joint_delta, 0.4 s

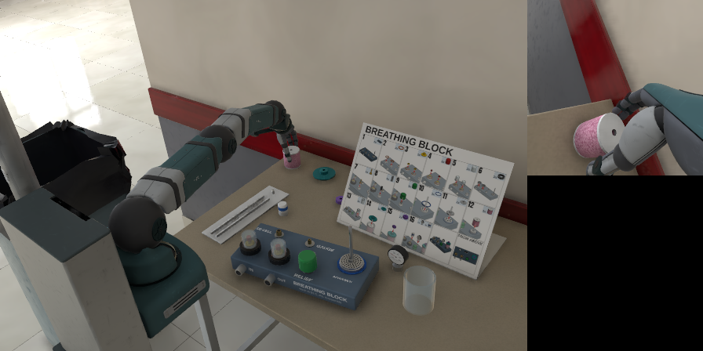R joints -18 85 25 32 -17, 821 253 57, 9 -15 -98, 85 52 0, 79, tips 15 -1 124, 21 92 125, 4 93 125. Torso joints 693. Base. Camera -354 -816 996, 58 61 -54, 66 -74 -12

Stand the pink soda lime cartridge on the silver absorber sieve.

R500507496496500494t500505500i500498500m500498500
